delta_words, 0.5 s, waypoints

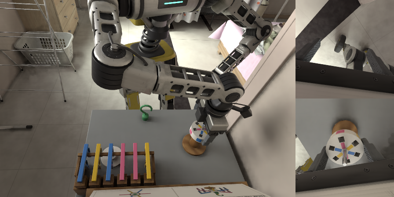R 224 501 311, 0 100 0, 6 0 -100, 77. L 376 763 652, 0 100 0, -76 0 -65, 110. Base. Camera 1405, 6 74 66, 100 -7 0

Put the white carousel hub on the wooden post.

R down 7 close 10 B500500500
